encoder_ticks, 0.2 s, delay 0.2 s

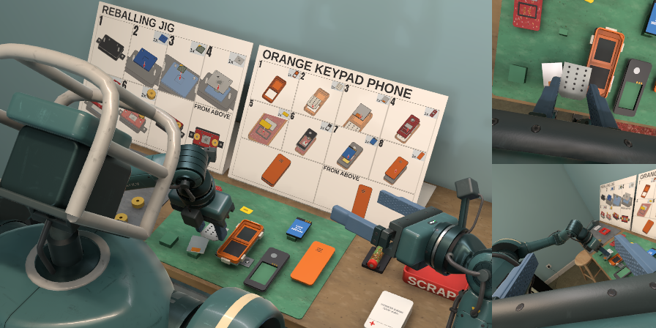R joints 21 40 28 118 -57 88 -9, 364 -255 359, 24 97 -7, 90 -25 -35, 110. L joints 59 26 -64 108 -130 102 69, 466 81 74, 28 0 -96, 1 -100 0, 39. Torso joints 380. Camera -431 -522 1105, 67 39 -63, 49 -87 -1
2290,2501,2366,3386,1401,3046,1945,110,2719,2345,1314,3277,567,3209,2828,39,380

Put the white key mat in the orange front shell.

2288,2500,2367,3386,1401,3047,1943,110,2757,2284,1262,3205,594,3178,2845,34,380
